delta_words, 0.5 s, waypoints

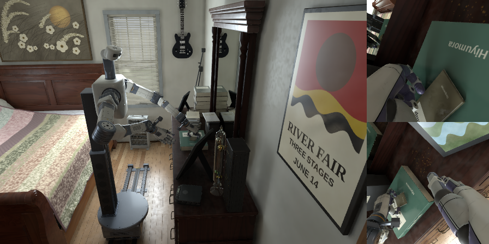R -127 722 1457, 21 17 96, 59 76 -27, 30, tips 55 104 74, 27 143 97, 4 153 102, -18 145 98, -40 123 85. L 86 932 1723, 11 95 31, -94 -1 35, 31, tips 15 -14 109, 16 -78 108, 7 -44 69, -10 -41 61, -22 -40 55. Base. Camera 1852, 0 41 91, 100 1 0

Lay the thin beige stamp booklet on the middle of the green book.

R right 1 close 1t501500501i500499500m500500501r500500500l501500500 L right 1 up 7 tipaway 0 close 15t501492499i501507498m500500498r500500499l500500499 B500500500
